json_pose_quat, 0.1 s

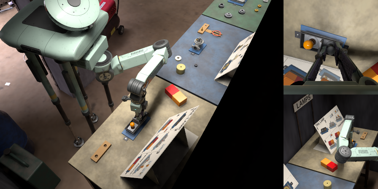R 517 -172 69, 0 0 -100, -4 100 0, 22. Base. Camera 827 -793 1180, -25 55 -80, 93 37 -4
{"arm": {"position": [0.517, -0.172, 0.069], "rotation": [0.000, 0.018, -1.000, 0.000], "gripper": 0.022}, "base": [0.000, 0.000, 0.000]}

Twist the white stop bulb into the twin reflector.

{"arm": {"position": [0.517, -0.172, 0.068], "rotation": [0.000, -0.030, -1.000, 0.000], "gripper": 0.015}}
